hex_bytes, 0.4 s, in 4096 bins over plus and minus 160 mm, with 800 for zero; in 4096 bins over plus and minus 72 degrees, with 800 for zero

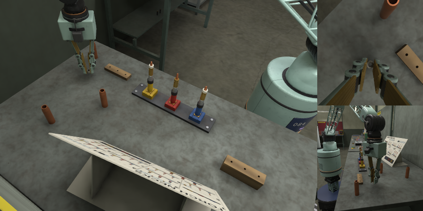R -269 650 752, 0 100 0, 99 0 14, 16. Base. Camera 699, 5 76 65, 100 -6 0

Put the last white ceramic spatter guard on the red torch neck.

8007FD771800800800FFF800800800
